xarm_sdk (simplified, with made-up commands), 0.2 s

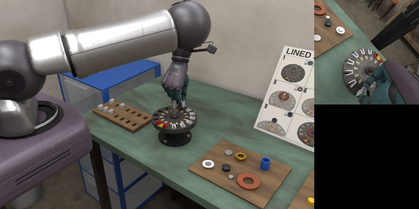R 571 2 112, 23 6 -97, -95 -18 -24, 5, tips 15 32 124, 16 59 126, 7 45 63, -10 43 56, -22 42 50. Base. Camera -128 -538 592, 64 60 -48, 66 -75 -6
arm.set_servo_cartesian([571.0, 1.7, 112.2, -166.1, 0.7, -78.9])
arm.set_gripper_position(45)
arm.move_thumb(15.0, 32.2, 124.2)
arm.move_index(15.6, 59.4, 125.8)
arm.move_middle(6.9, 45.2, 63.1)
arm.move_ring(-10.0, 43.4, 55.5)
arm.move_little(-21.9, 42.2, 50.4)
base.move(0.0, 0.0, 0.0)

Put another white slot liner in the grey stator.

arm.set_servo_cartesian([566.5, 0.7, 109.1, -166.1, 0.8, -78.9])
arm.set_gripper_position(0)
arm.move_thumb(16.2, 47.5, 119.6)
arm.move_index(18.1, 44.1, 120.5)
arm.move_middle(6.8, 45.2, 63.0)
arm.move_ring(-10.2, 43.6, 55.4)
arm.move_little(-21.5, 42.2, 50.3)
